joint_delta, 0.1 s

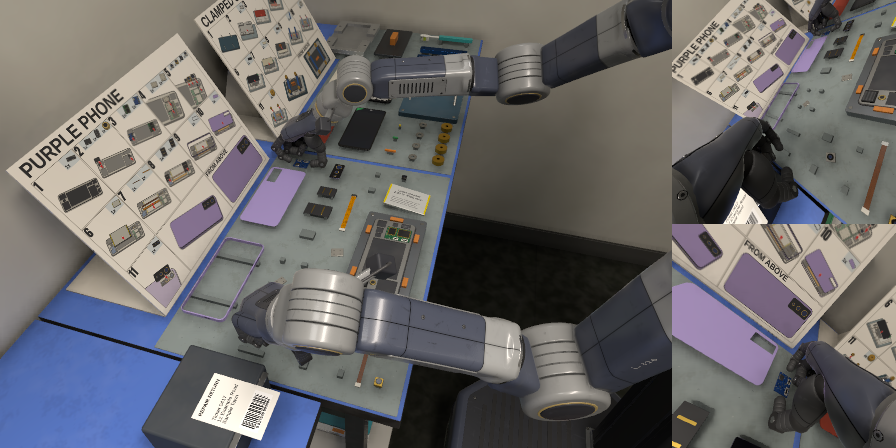R joints 26 52 -58 52 30 -51 20, 681 -218 -4, 0 0 -100, 100 0 0, 25, tips 16 19 106, 16 75 107, 6 44 75, -10 40 66, -21 39 60. L joints 2 27 17 91 21 -92 -46, 530 231 67, 1 0 -100, -84 54 0, 15, tips 17 -26 106, 17 -68 108, 7 -44 74, -10 -40 66, -22 -39 59. Torso joints 580. Base. Camera 346 537 636, 23 -67 -71, -95 -30 -3

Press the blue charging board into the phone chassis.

R499500500498501500499496t500504500i500495501m500500500r499500500l500500499 L500500500500500500500501t500500500i500500500m500500500r500500500l500500500 B500500500
